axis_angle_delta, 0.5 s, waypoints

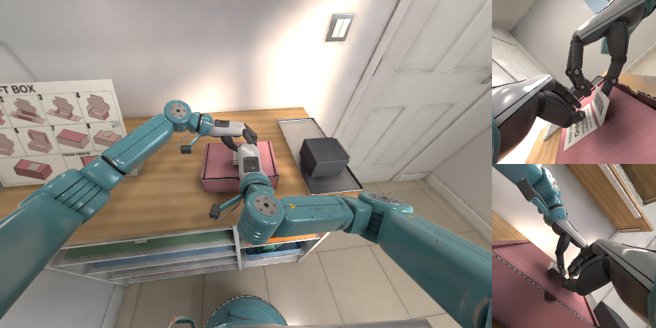R 494 -17 107, 67 0 -74, 74 0 67, 17, tips 15 29 124, 20 61 125, 4 61 124. L 552 -26 93, 0 -50 -86, 0 86 -50, 8, tips 19 -37 124, 21 -59 126, 4 -60 126. Base. Camera 166 -3 452, 67 -3 -74, -4 -100 0

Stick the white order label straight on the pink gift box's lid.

right position: -1.5 0.1 0.8; rotation: 0.78 0.20 0.59 0.1; gripper: 1.9; thumb: 0.1 0.1 0.0; index: 0.1 0.2 0.0; middle: 0.0 0.1 0.0
left position: 0.1 0.1 -0.6; rotation: 0.99 -0.12 0.00 0.4; gripper: 2.2; thumb: -0.9 1.5 0.2; index: 0.0 0.0 0.0; middle: 0.0 0.0 0.0
base: 0.0 0.0 0.0
